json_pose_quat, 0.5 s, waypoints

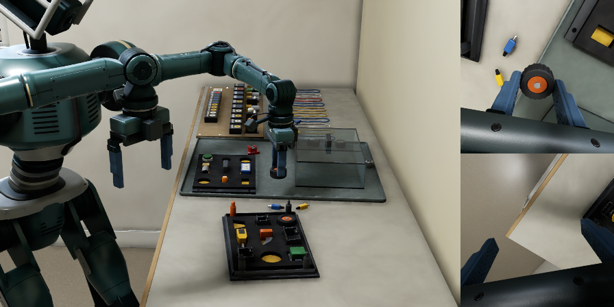R 466 -65 268, 0 0 -100, 0 100 0, 110. L 391 456 93, 0 0 -100, -80 60 0, 42. Base. Camera 1384 -815 772, -63 68 -37, 74 68 0
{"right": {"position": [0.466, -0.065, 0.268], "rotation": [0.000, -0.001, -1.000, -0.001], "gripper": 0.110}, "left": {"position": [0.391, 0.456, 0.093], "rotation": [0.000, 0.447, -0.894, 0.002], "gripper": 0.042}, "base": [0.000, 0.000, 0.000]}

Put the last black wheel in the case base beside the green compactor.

{"right": {"position": [0.465, -0.064, 0.269]}, "left": {"position": [0.390, 0.457, 0.093], "rotation": [-0.001, 0.448, -0.894, 0.002], "gripper": 0.033}, "base": [0.021, -0.028, -0.100]}
